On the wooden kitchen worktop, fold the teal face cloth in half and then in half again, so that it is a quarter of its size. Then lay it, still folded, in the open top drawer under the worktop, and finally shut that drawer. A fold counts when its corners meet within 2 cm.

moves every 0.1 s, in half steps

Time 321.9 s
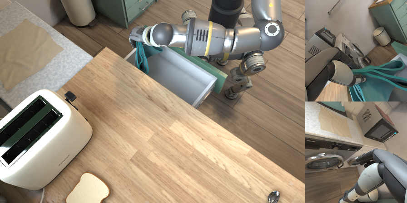C564 R460645485499600500400499492081t513490603i518589604m503589605r489590602l476588586e489601567 L479686405484598514572521434004t517472606i518454607m504457606r489462602l477461592e578644373

hold
hold
hold
hold
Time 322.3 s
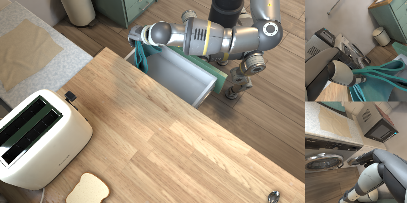C564 R460645485499600500400499492081t513490603i518589604m503589605r489590602l476588586e489601567 L479685406485598514571521433004t517472606i518454607m504457606r489462602l477461592e578643373

hold
hold
hold
hold
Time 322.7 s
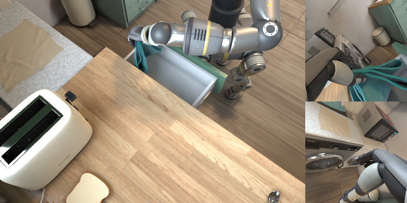C564 R460645485500600500400499492081t513490603i518589604m503589605r489590602l476588586e489601567 L479685406485598514571521433004t517472606i518454607m504457606r489462602l477461592e578643373

hold
hold
hold
hold
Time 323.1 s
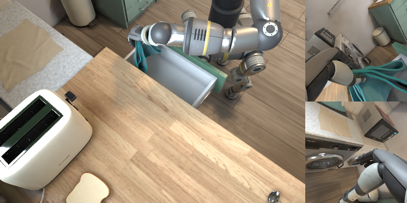C564 R460645485500600500400499492081t513490603i518589604m503589605r489590602l476588586e489601567 L479685406485598514571521433004t517472606i518454607m504457606r489462602l477461592e578643373

hold
hold
hold
hold
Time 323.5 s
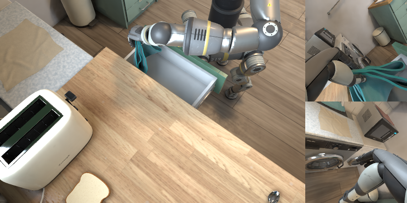C564 R460645485500600500400499492081t513490603i518589604m503589605r489590602l476588586e489601567 L479685406485598514571521433004t517472606i518454607m504457606r489462602l477461592e578643373

hold
hold
hold
hold
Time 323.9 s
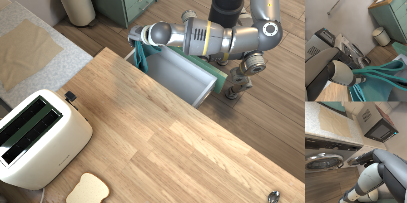C564 R460645485500600500400499492081t513490603i518589604m503589605r489590602l476588586e489601567 L479685406485598514571521433004t517472606i518454607m504457606r489462602l477461592e578643373

hold
L504506495498502499500
L508512491
L509514486498504496500
L511516483498504496500
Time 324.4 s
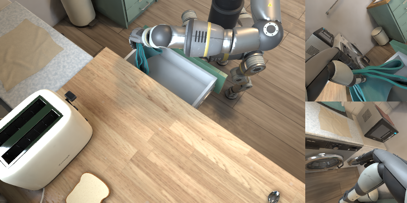C564 R460645485500600500400499492081t513490603i518589604m503589605r489590602l476588586e489601567 L480687404486598514571520432004t517472606i518454607m504457606r489462602l477461592e578644373

L511518481497504497500
L514518480497504497500
L515516479497504497500
L519516477497502497500
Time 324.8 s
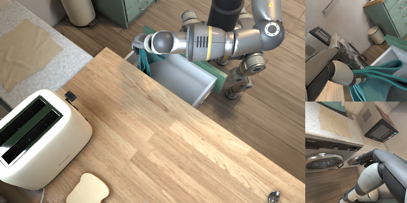C564 R460645485500600500400500492081t513490603i518589604m503589605r489590602l476588586e489601567 L483691400488599512569517430004t517472606i518454607m504457606r489462602l477461592e579644373

L523516475497502497500
L525514477497502497500
L525518477497502497500
L526520478
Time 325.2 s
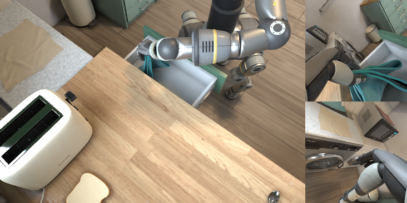C564 R460645485500600500400500492081t513490603i518589604m503589605r489590602l476588586e489601567 L488695394490599510568514428004t517472606i518455606m504457606r489462602l477461592e583642373

L526522478498500496500
L525524479
L524524481
L524524484498500499500
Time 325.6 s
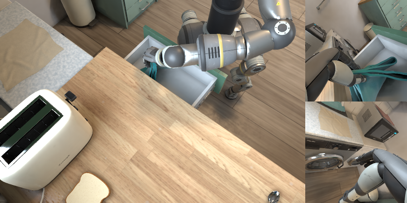C564 R460645485500600500400500492081t513490603i518589604m503589605r489590602l476588586e489601567 L494700390491599510569513428004t517473606i518455606m504457606r489462602l477461592e587643373

L521520484
L520520485502500501500
L517520489
L516520490502498501500
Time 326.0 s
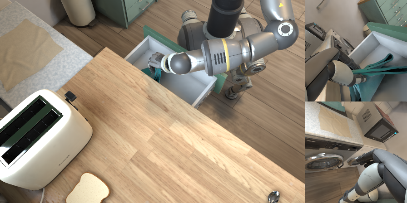C564 R460645485500600500400500492081t513490603i518589604m503589605r489590602l476588586e489601567 L498704387491599510569514429004t517473606i518455606m504457606r489462602l477461592e590645375

L515518492502498501500
L514514496502498501500
L508508496
hold
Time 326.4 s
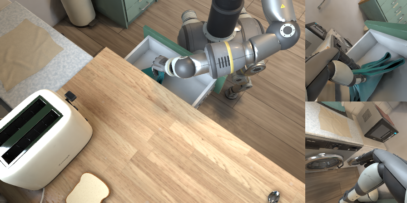C564 R460645485500600500400499492081t513490603i518589604m503589605r489590602l476588586e489601567 L501707386490599511569515430004t517472606i518455606m504457606r489462602l477461592e593647376

hold
hold
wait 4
L505504497503500505500
L512508495506500508500
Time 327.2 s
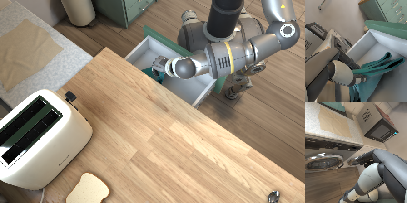C564 R460645485500600500400500492081t513490603i518589604m503589605r489590602l476588586e489601567 L501707385488599512569517430004t517472606i518455606m504457606r489462602l477461592e594648377

L516512493508500509500
L518514491509500511500
L519516490511500512500
L519516490513500513500
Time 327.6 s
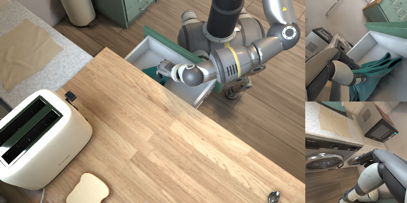C564 R460645485500600500400500492081t513490603i518589604m503589605r489590602l476588586e489601567 L504710384481596519568527432004t517472606i518454607m504457606r489462602l477461592e598654381

L518516491514500514500
L518516491514498514500
L518516491513498513500
L515516492513498513500
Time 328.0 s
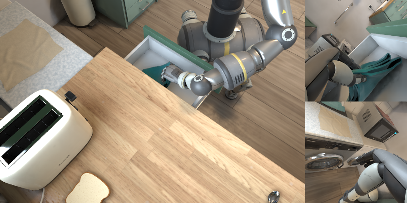C564 R460645485500600500400500492081t513490603i518589604m503589605r489590602l476588586e489601567 L508713382471591528565541436004t517472606i519454607m504457606r489462602l477461592e600661386

L512514492513498513500
L511512493512498510500
L508510496509498508500
L507508498506498508500e499508507
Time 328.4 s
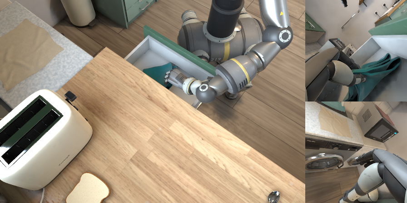C564 R460645485500600500400500492081t513490603i518589604m503589605r489590602l476588586e489601567 L510716381463586535562551441004t517472606i519454607m504457606r489462602l477461592e600666390

L504504498e500504503
L501502498502500501500e500502500
Le498500499
hold
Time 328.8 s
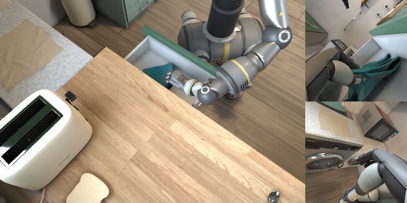C564 R460645485500600500400500492081t513490603i518589604m503589605r489590602l476588586e489601567 L510717381461585536562553442004t517472606i519454607m504457606r489462602l477461592e600667390

hold
hold
hold
L500500500
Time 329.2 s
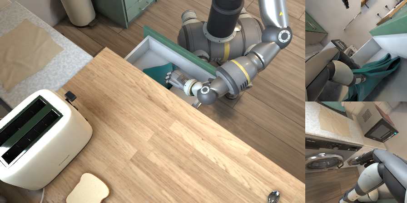C564 R460645485500600500400499492081t513490603i518589604m503589605r489590602l476588586e489601567 L510716381461585536562553442004t517472606i519454607m504457606r489462602l477461592e600666390

L504502498503500503500
L505506497505498504500
L507508495503498505500
L507508495503498505500
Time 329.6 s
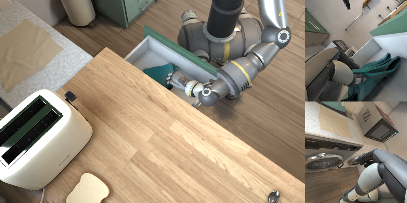C564 R460645485500600500400500492081t513490603i518589604m503589605r489590602l476588586e489601567 L511717380459583538561556444004t517472606i519454607m504457606r489462602l477461592e600668391

L507508495505498504500
L505508497505498504500
L504510495503496505500
L505510494
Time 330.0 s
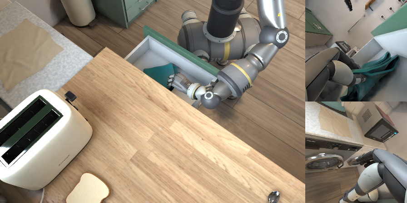C564 R460645485500600500400500492081t513490603i518589604m503589605r489590602l476588586e489601567 L512719379455580539560560446004t517472606i519454607m504457606r489462602l477461592e599670393

L505508494500498500500
L502508494500498497500
L502510494498496496500
L502508494495496496500
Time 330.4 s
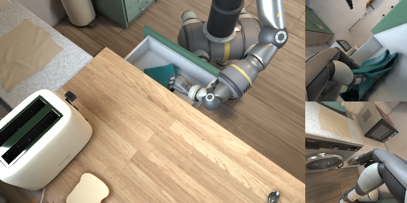C564 R460645485500600500400499492081t513490603i518589604m503589605r489590602l476588586e489601567 L513721378455581538562559448004t517472606i519454607m504457606r489462602l477461592e599670393

L504508495495496496500
L503506497495498496500
L501504498
hold
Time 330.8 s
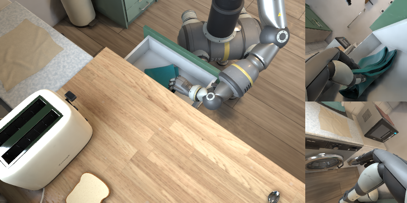C564 R460645485500600500400499492081t513490603i518589604m503589605r489590602l476588586e489601567 L513723377457583535564555447004t517472606i519454607m504457606r489462602l477461592e600670393

hold
hold
L500500500501500498500t497480493i498512496m500504497r500499500l500498500
Lt497485496i499508497m500502498r500497500l500497500
Lt496495498i499500499m500497499r500493500l499492500
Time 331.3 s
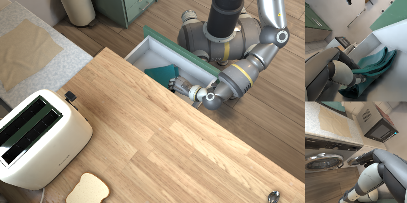C564 R460645485500600500400500492081t513490603i518589604m503589605r489590602l476588586e489601567 L513723377457583535564555447005t516472606i518454607m503455606r489460602l477458592e600670393

L499500502498500499500i500501499m500499499l499494500
L497500503t496496498i500496499m500496499r500493500l500494500
L496498505t496491498i500497499m500500499r500498500l500498500
L493496505t496494497i500497496m500497499r500496500l500496500
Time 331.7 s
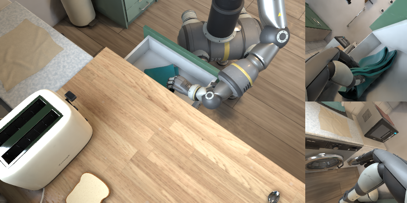C564 R460645485500600500400499492081t513490603i518589604m503589605r489590602l476588586e489601567 L513722378458584535565555447008t514471605i518449606m503451605r489453602l477452592e600669393

L493494505500500497500t496499498i500494496m500494500r500494500l500494500
L493496505t497505498i500491496m501490499r500491500l499490500
L496498505498500499500t497511499i500487498m501487499r500490500l500491500
L497498503t499515499i499487500m501487499r500490500l500491500
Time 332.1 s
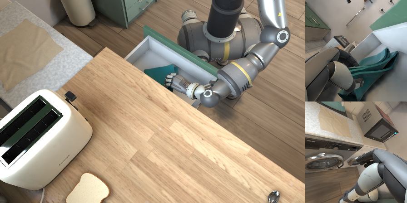C564 R460645485500600500400500492081t513490603i518589604m503589605r489590602l476588586e489601567 L512722379459585534566553446026t511477603i518438602m504439604r489443602l476442592e600669393

Lt501511501i500495503m500494501r500492500l501492500
L497500500t502505501i500501503m499499501
hold
L500500500
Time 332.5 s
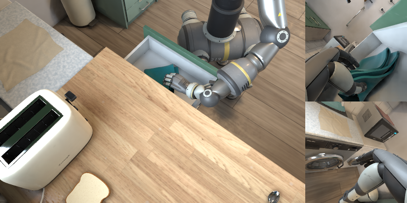C564 R460645485500600500400500492081t513490603i518589604m503589605r489590602l476588586e489601567 L511722379459585534566553446036t512485604i518436605m503436605r489437602l477435592e600669393

Lm500501500
hold
hold
L500500500498500499500
L503502497497500497500
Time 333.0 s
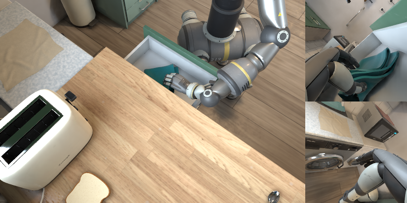C564 R460645485500600500400500492081t513490603i518589604m503589605r489590602l476588586e489601567 L511722379459585534566553446036t512485604i518436605m503437605r489437602l477435592e600669393

L507502495495500496500
L508502494495500493500
L509502495495500493500
L509504495497500495500
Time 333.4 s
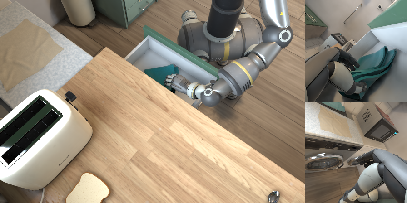C564 R460645485500600500400499492081t513490603i518589604m503589605r489590602l476588586e489601567 L513722378463588531568548445036t512485604i518436605m503437605r489437602l477435592e601667392

L509506495497500495500
L507504495495500493500m500499500r500499500l500499500
L507504495492500494500
L507504495492500494500t500501500i500499500r500498500l500498500
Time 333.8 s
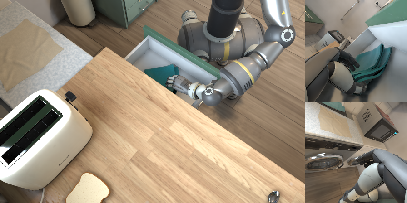C564 R460645485500600500400500492081t513490603i518589604m503589605r489590602l476588586e489601567 L515723376467590528570543443036t512485604i518436605m503436605r489436602l477434592e603666390

L509506495495500493500m500499500
L509506495495500493500r501500500e505484488
L508504494495500493500t500502500i500498500m500498500r500499500l500499500e505484488
L508502494495500493500m500499500r500499500
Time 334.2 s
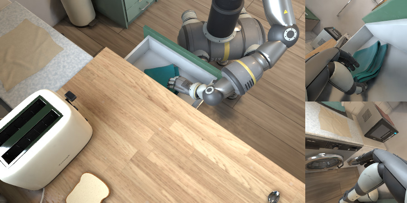C564 R460645485500600500400499492081t513490603i518589604m503589605r489590602l476588586e489601567 L517724375471593524572537441038t512486604i518435605m503435605r490435602l477433592e604663389

L508504496495500493500i500498500m500498500r500498500l499498500
L509502495495500493500m500499500
L509502495495500493500t500501500
L508502494495500496500i500499500m500499500r500499500
